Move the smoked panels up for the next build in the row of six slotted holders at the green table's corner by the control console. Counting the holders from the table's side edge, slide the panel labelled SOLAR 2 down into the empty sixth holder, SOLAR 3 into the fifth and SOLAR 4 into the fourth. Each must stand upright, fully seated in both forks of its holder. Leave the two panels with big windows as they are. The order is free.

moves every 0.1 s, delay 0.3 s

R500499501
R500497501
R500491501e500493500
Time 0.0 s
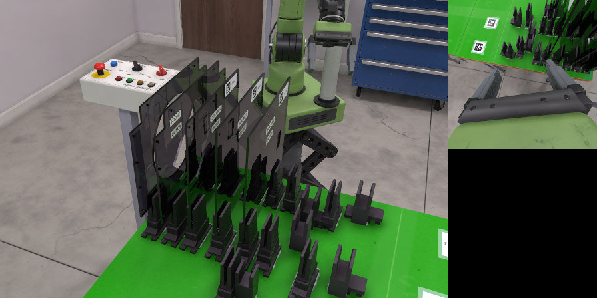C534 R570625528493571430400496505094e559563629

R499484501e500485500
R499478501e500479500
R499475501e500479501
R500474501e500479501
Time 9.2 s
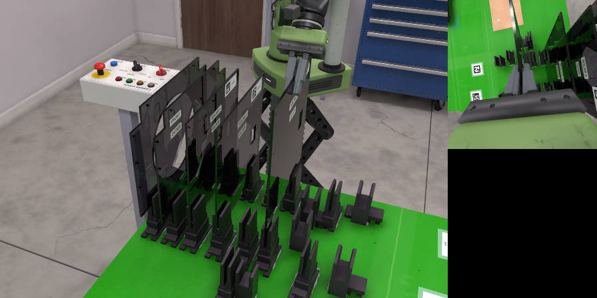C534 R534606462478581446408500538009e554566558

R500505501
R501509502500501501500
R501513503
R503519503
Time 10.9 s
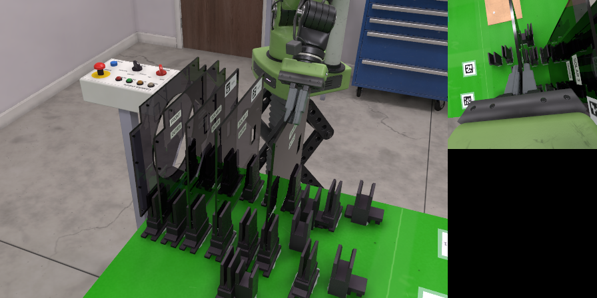C534 R535624461476581447408498539009e558568557

hold
hold
R501489503
R502478505
R502470506
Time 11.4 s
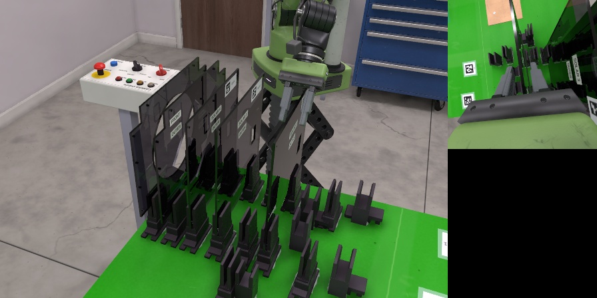C534 R535624461476581446408499539034e558568557

R500467506
R491473509
R480482513501500499500
R467490518
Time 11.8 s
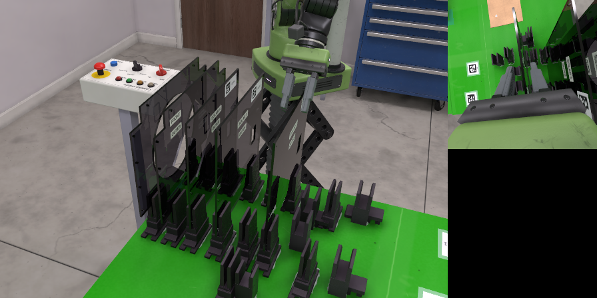C534 R536615462476581446408499538034e558566558

R459495521501500499500
R457499522501500499500
R459501521501500498500
R468504517
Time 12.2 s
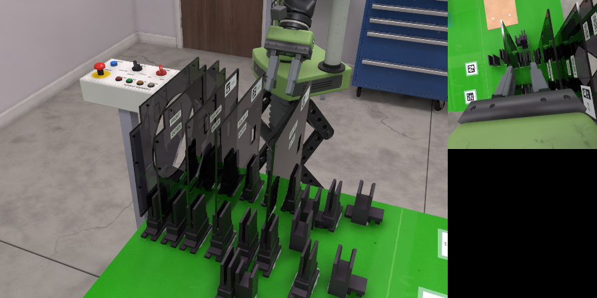C534 R525608468477582447408499538034e553561562

R479505511501500499500
R491503506
R498500503
hold
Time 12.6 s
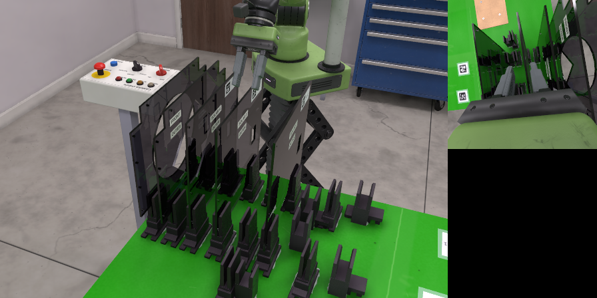C534 R509610475479583448408500538034e544557567

hold
R498508499
R497518497
R497524496
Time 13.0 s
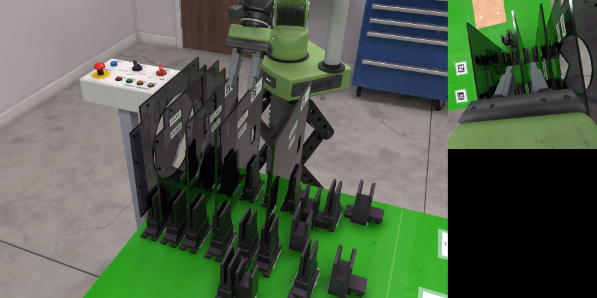C534 R508611476479583449408500538034e543557567

R498524497
R499519499
R500512501
R501505501
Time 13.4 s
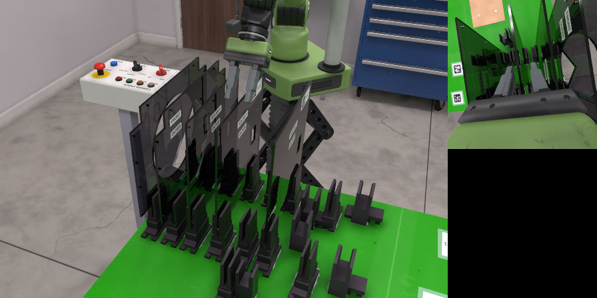C534 R507619474479584449408500538034e542560564

R501501501
hold
R501499502500500501466
hold
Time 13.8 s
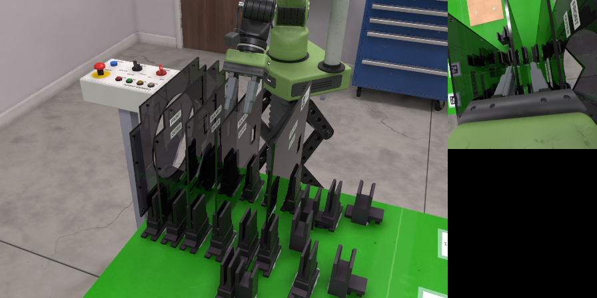C534 R506624473479583449408500538034e542562563

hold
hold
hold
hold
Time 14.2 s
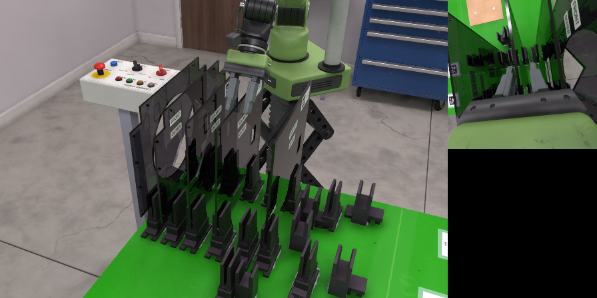C534 R506624473478583449408500538024e543562563

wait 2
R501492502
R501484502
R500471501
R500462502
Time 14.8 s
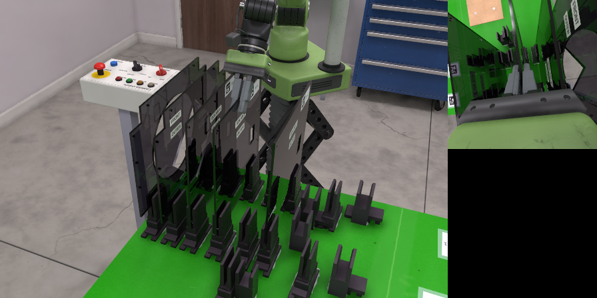C534 R506624473478583449408500539009e543562563

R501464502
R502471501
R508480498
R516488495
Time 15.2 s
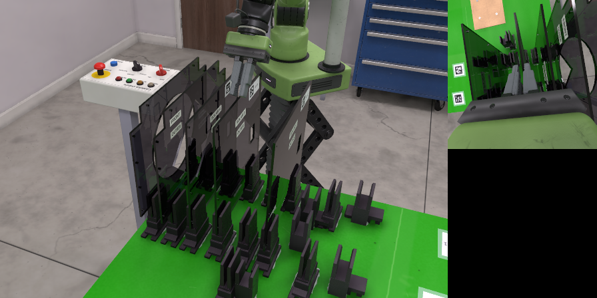C534 R506612473478583449408500539011e542560564

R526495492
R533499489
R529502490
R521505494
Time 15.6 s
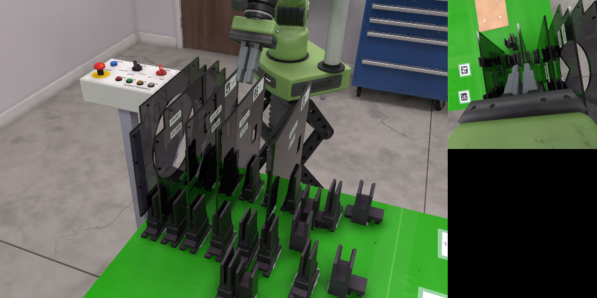C534 R511605471478583449408500539010e541560564

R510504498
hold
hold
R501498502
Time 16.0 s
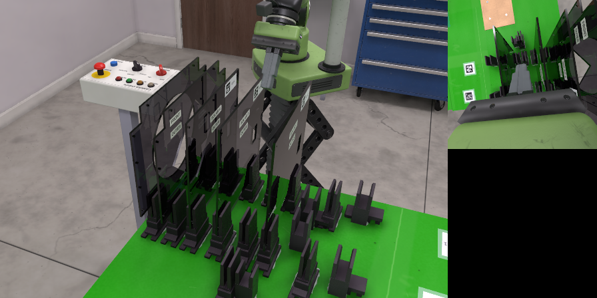C534 R522607467478583449408499538000e547563561

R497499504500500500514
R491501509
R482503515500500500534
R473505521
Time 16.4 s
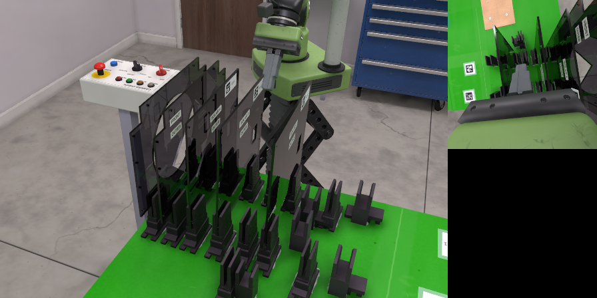C534 R522607467478583449408500538000e548563561

R473506521
R480506516
R489504509
R497501504
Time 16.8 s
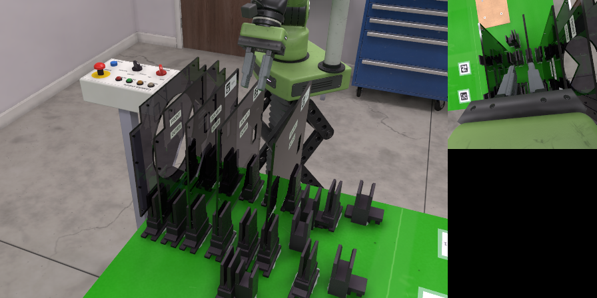C534 R512609473478583449408499539033e546559565

hold
hold
hold
R499508499
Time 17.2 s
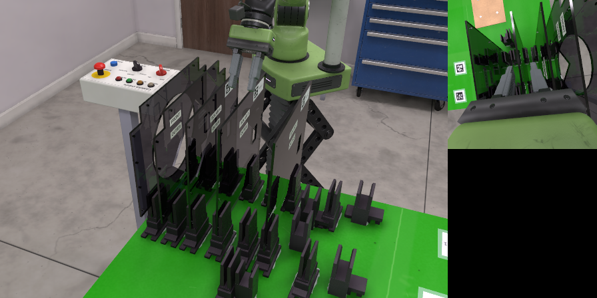C534 R508611476478583449408500538034e544557567

R498517497
R497523497
R498523498
R499519499
R500513501
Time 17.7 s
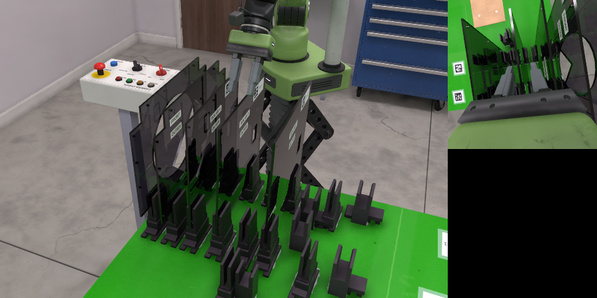C534 R508615475478583449408500539034e544558565

R500505502
hold
hold
R501499501499500500466
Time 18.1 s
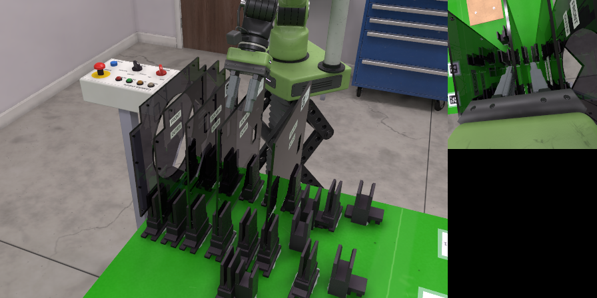C534 R507624474478583449408500539034e544561563

hold
hold
hold
hold
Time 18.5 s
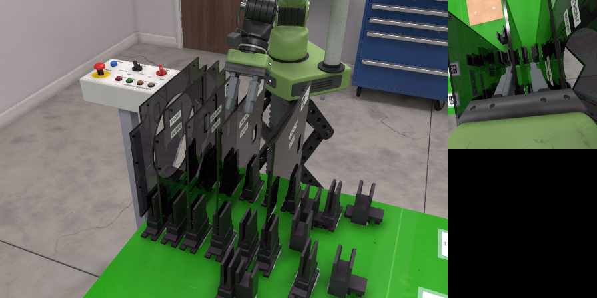C534 R507624474478583449408500539034e544561563

hold
hold
hold
hold
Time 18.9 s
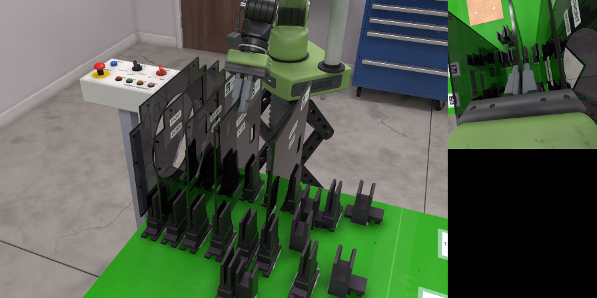C534 R507624474478583449408500539009e544561563

hold
R501492502
R501484502
R500471501
R500461502499500500500
R500460502
R502466501
R508478497
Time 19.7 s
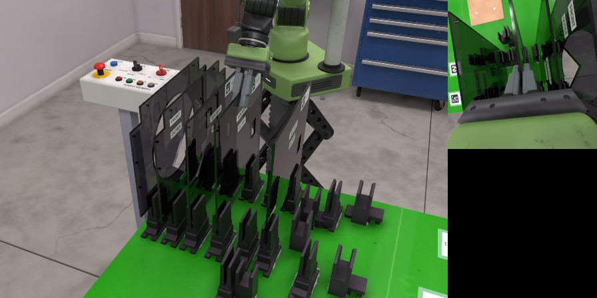C534 R507619474479584450408500539009e543560564

R516487494
R526493490
R532496487
R529501488
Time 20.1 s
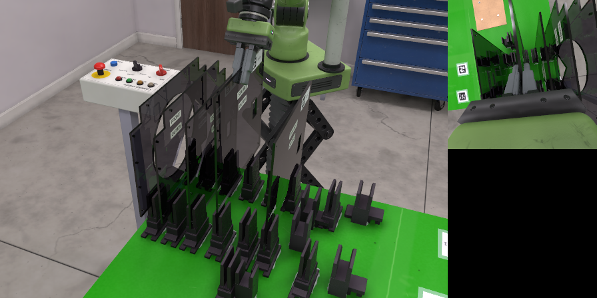C534 R508606474479584449408500539009e541559565

R520504493
R510503498
hold
hold
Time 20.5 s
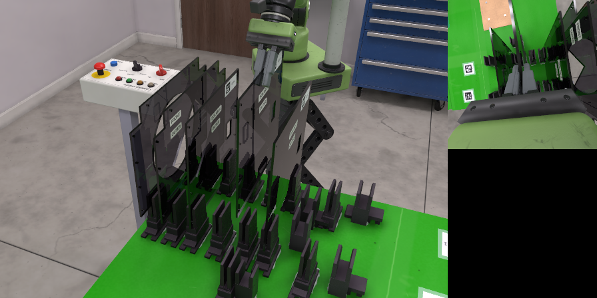C534 R520606468479583449408500539009e546563561

hold
hold
R501501503
R501505503
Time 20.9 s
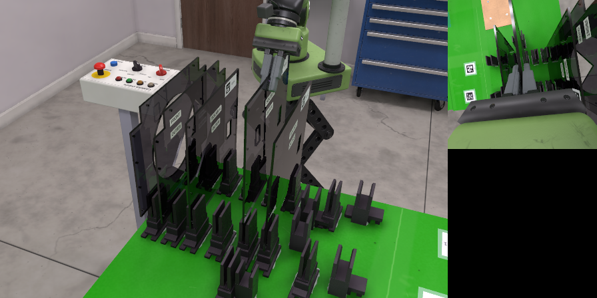C534 R522607467479583449408500539009e547563560

R501509503
R502513503
R502519502
R503523502
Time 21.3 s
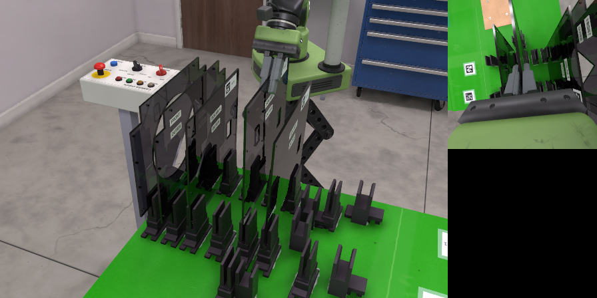C534 R522609467479583449408500539009e548563561

R504522502501500501500
R505517502
R504511502
R502506502500500500525
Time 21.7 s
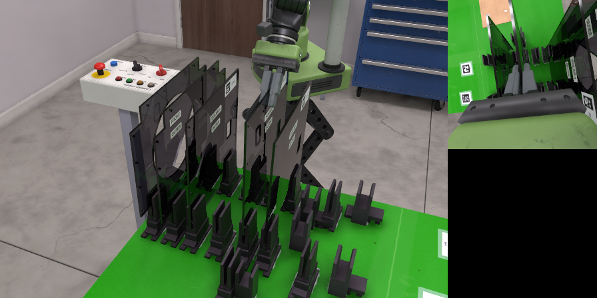C534 R522618466478583448408500539009e550564560

R501502502
hold
hold
hold
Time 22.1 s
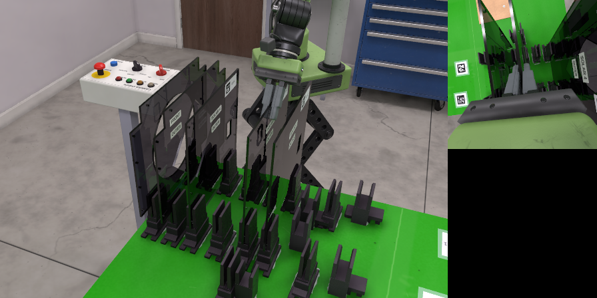C534 R523624466477583449408498539009e553565559

hold
hold
hold
R501489503
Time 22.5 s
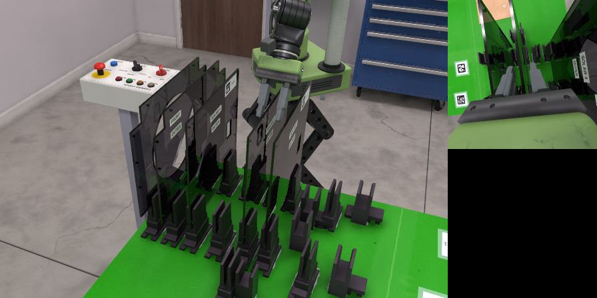C534 R523624466478583449408499539034e553565559

R502478504
R502469506
R501467507
R491473510
R477482513
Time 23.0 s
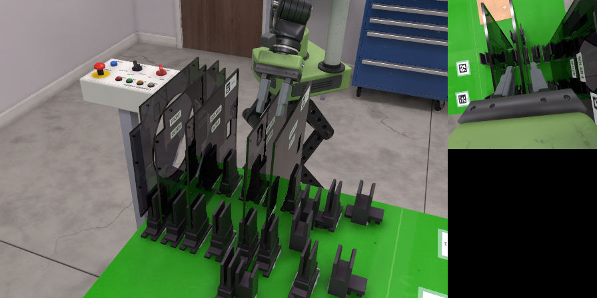C534 R524620466478583449408499539034e552564560

R463490518
R455494521500500499500
R452499523
R453501522
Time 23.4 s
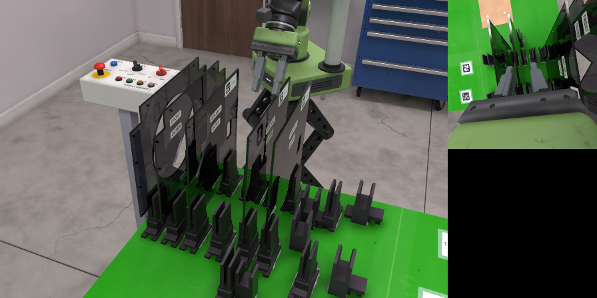C534 R519610470477583449408499539034e549560563

R464504517500500499500
R477505512
R489504507
hold
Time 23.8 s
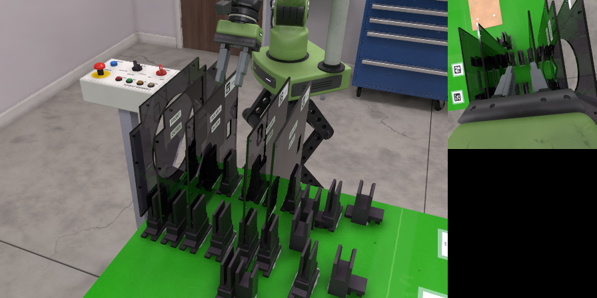C534 R499609479478583449408499539034e538557567

hold
hold
R499508499
R497517497
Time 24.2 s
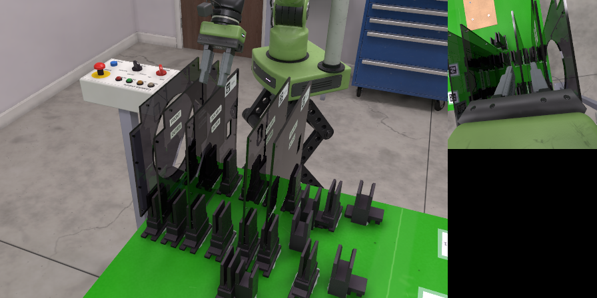C534 R492611482479584449408500539034e534558568

R497523496
R498523497
R500518499
R500512501
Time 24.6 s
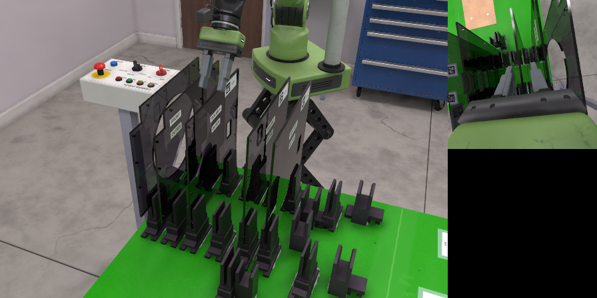C534 R491615481479584449408500539034e534559567

R500505502
R501501502e503503496
Re503503497
R501498501500500500466
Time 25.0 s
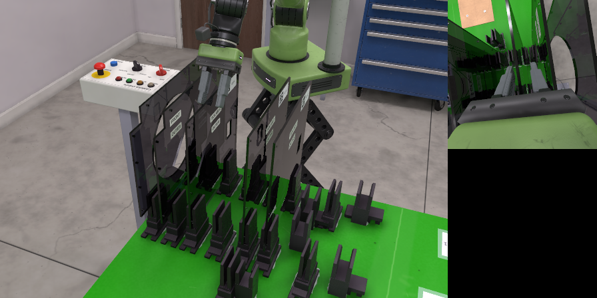C534 R491624479479584449408500539034e534562564

R501499501
hold
hold
hold
